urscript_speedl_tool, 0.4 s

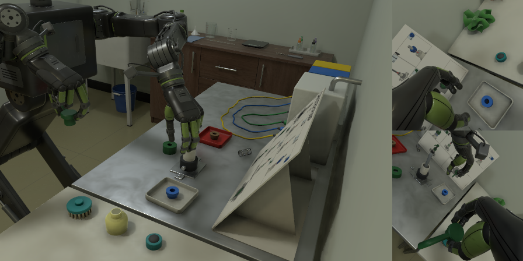R -276 339 715, -1 100 1, 98 1 -20, 30, tips 15 23 124, 24 67 125, 6 69 125, -10 43 56, -22 42 51. L -16 408 724, 0 100 0, -62 -1 79, 46, tips 15 -16 124, 24 -77 126, 6 -77 126, -10 -40 66, -21 -39 60. Base. Camera 563, 3 46 89, 100 -7 0

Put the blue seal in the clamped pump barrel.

speedl(in_tool([0.000, 0.000, 0.000, 0.00, 0.00, 0.00]), a=5) # right
rq_move(214) # right
set_thumb([0.000, 0.000, 0.000]) # right
set_index([0.000, 0.000, 0.000]) # right
set_middle([0.000, 0.000, 0.000]) # right
set_ring([0.000, 0.000, 0.000]) # right
set_little([0.000, 0.000, 0.000]) # right
speedl(in_tool([0.059, -0.029, 0.189, 0.00, 0.00, 0.00]), a=5) # left
rq_move(133) # left
set_thumb([0.000, 0.000, 0.000]) # left
set_index([0.000, 0.000, 0.000]) # left
set_middle([0.000, 0.000, 0.000]) # left
set_ring([0.000, 0.000, 0.000]) # left
set_little([0.000, 0.000, 0.000]) # left
set_base([0.000, 0.000, 0.000])
